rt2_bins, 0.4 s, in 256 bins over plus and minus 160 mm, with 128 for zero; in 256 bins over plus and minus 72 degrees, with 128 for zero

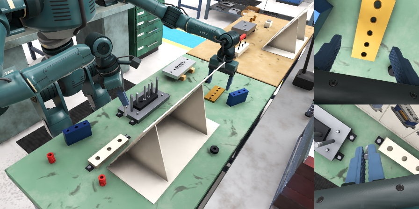R 418 -79 150, 22 21 -95, 72 -69 1, 7. L 569 360 57, 0 0 -100, -100 -3 0, 76. Base. Camera 858 -526 644, -44 64 -63, 80 60 5

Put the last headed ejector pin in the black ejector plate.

0 112 174 146 128 128 150 255 128 128 128 128 128 128 79 128 128 128
